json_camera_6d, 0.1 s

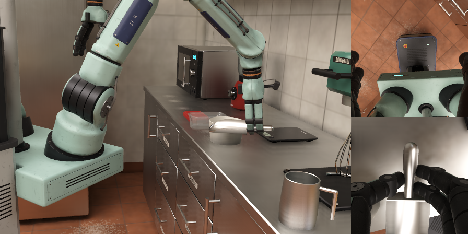R 274 33 1307, 15 92 37, -25 39 -89, 11, tips 0 -17 176, 15 17 178, -15 16 178. L -313 -250 1510, -4 97 24, 85 16 -50, 152, tips 0 92 177, 15 -91 178, -15 -91 178. Camera 447, 4 -97 -24
{"right": {"position": [0.274, 0.033, 1.307], "rotation": [0.958, -0.040, -0.286, -0.248, 0.393, -0.886], "gripper": 0.011, "thumb": [0.000, -0.017, 0.176], "index": [0.015, 0.017, 0.178], "middle": [-0.015, 0.016, 0.178]}, "left": {"position": [-0.313, -0.250, 1.510], "rotation": [0.526, -0.183, 0.831, 0.850, 0.161, -0.502], "gripper": 0.152, "thumb": [0.000, 0.092, 0.177], "index": [0.015, -0.091, 0.178], "middle": [-0.015, -0.091, 0.178]}}

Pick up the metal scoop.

{"right": {"position": [0.267, -0.009, 1.312], "rotation": [0.980, -0.121, -0.158, -0.096, 0.407, -0.909], "gripper": 0.000, "thumb": [0.000, 0.003, 0.166], "index": [0.015, 0.000, 0.171], "middle": [-0.015, -0.001, 0.171]}, "left": {"position": [-0.314, -0.250, 1.510], "rotation": [0.526, -0.184, 0.831, 0.850, 0.160, -0.502], "gripper": 0.152, "thumb": [0.000, 0.092, 0.177], "index": [0.015, -0.091, 0.178], "middle": [-0.015, -0.091, 0.178]}}
